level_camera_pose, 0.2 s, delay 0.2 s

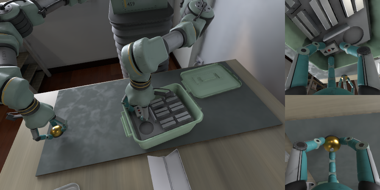R -382 498 258, 0 100 0, 41 0 91, 41, tips 0 -30 146, 24 13 146, -24 13 146. L -40 439 292, -9 100 3, 35 6 -94, 44, tips 0 29 147, 25 -15 147, -25 -19 146. Base. Camera 554, -5 76 64, 100 7 0
R404625315500600500541500591041t500500500i500500500m500500500 L490610323491600503535506406044t500500500i500500500m500500500 B500500500

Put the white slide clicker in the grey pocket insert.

R405623314500600500541500591026t500515494i484488493m515489493 L491599323491600502535505406043t500501500i500501500m498504501
